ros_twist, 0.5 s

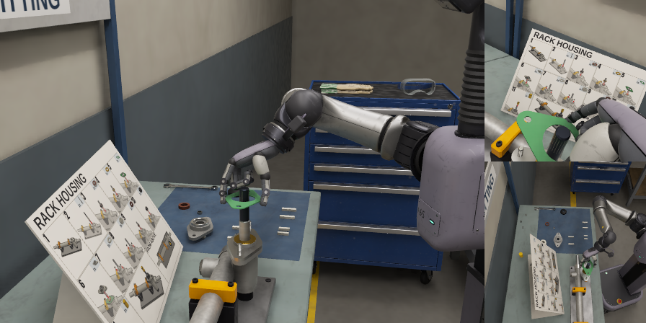R 482 0 217, 15 48 -87, 95 -31 -1, 40, tips 13 4 104, 13 75 106, 5 38 53, -8 36 47. Base. Camera 593 850 572, -12 -94 -31, -99 13 -1

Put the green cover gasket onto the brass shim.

twist: {linear: {x: 0.000, y: 0.003, z: -0.083}, angular: {x: 0.00, y: 0.00, z: 0.00}}
gripper: {position: 0.026}
thumb: {thumb_x: 0.000, thumb_y: 0.000, thumb_z: 0.000}
index: {index_x: 0.000, index_y: 0.000, index_z: 0.000}
middle: {middle_x: 0.000, middle_y: 0.000, middle_z: 0.000}
ring: {ring_x: 0.000, ring_y: 0.000, ring_z: 0.000}
cmd_vel: {linear: {x: 0.000, y: 0.000}, angular: {z: 0.000}}
